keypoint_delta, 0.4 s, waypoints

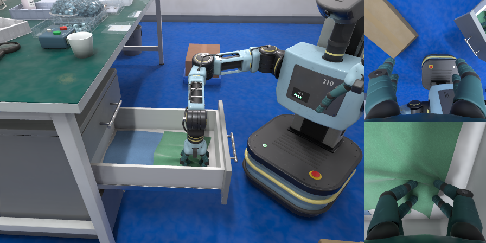R 44 733 688, 0 100 -1, 100 0 -5, 30, tips 18 -22 131, 19 24 131, -19 22 131, -19 -24 131. L 404 360 494, 0 100 0, -67 0 74, 112, tips 19 66 131, 19 -66 131, -19 -66 131, -19 66 131. Camera 1059, 0 60 80, 100 0 0

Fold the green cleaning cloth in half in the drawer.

R501506506495499502507499501t501497500i500503501m500503501r500500500 L499500500500500501500500501
